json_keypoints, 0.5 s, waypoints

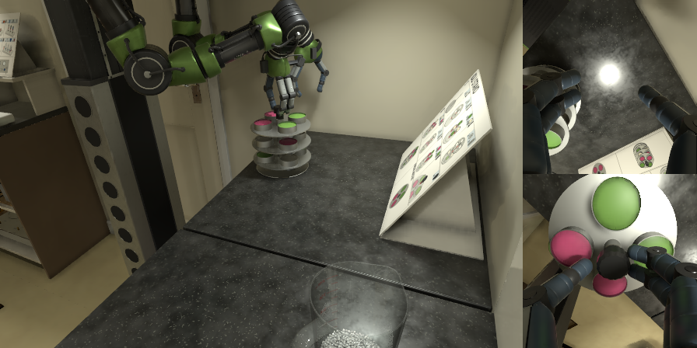R 387 107 1048, 0 0 -100, 82 -58 0, 36, tips 0 -27 145, 12 26 146, -12 26 147. L 410 300 1045, 0 0 -100, 71 70 0, 60, tips 0 39 145, 12 -38 146, -12 -38 147. Base. Camera 771 -762 1353, -41 78 -48, 90 43 -7
{"right": {"points": [386.5, 106.4, 1168.1, 363.5, 122.9, 1048.1, 409.6, 90.3, 1048.0], "thumb": [0.0, -27.4, 145.2], "index": [11.5, 26.4, 146.2], "middle": [-11.5, 25.9, 146.8]}, "left": {"points": [410.1, 299.7, 1165.3, 438.8, 328.0, 1045.4, 381.7, 271.6, 1045.3], "thumb": [0.0, 39.4, 145.2], "index": [11.5, -38.0, 146.4], "middle": [-11.5, -38.1, 146.7]}, "base": [0.0, 0.0, 0.000]}

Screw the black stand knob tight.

{"right": {"points": [386.9, 107.1, 1167.3, 368.0, 120.8, 1047.3, 406.0, 93.8, 1047.3], "thumb": [0.0, -18.9, 145.1], "index": [11.5, 24.8, 146.3], "middle": [-11.5, 24.0, 146.8]}, "left": {"points": [409.5, 300.4, 1165.2, 439.3, 328.3, 1045.3, 381.5, 271.6, 1045.1], "thumb": [0.0, 38.8, 145.2], "index": [11.5, -38.3, 146.4], "middle": [-11.5, -38.9, 146.7]}, "base": [-0.3, -0.1, 0.000]}
